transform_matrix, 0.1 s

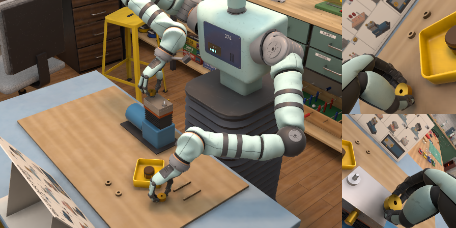R 400 -30 1002, 1 0 -100, 99 -12 1, 22, tips 12 22 104, 18 57 105, 3 56 104. L 572 242 826, 1 0 -100, -98 19 -1, 20, tips 14 -22 104, 18 -55 105, 4 -56 105. Base. Camera 1161 1010 1767, -53 -65 -55, -78 63 1
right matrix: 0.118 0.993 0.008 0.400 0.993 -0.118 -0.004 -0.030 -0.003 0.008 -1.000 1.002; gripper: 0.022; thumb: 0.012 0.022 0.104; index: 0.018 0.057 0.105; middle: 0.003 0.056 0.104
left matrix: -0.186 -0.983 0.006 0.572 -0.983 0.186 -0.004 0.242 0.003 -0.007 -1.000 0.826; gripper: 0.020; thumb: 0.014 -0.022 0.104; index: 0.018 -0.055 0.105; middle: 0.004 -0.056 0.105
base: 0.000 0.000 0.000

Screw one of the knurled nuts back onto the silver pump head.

right matrix: -0.109 0.994 -0.005 0.401 0.994 0.109 -0.002 -0.030 -0.001 -0.005 -1.000 1.002; thumb: 0.012 0.021 0.104; index: 0.018 0.058 0.105; middle: 0.003 0.057 0.104
left matrix: -0.186 -0.983 0.006 0.572 -0.983 0.186 -0.003 0.242 0.002 -0.006 -1.000 0.826; gripper: 0.006; thumb: 0.014 -0.038 0.100; index: 0.017 -0.047 0.103; middle: 0.004 -0.049 0.102
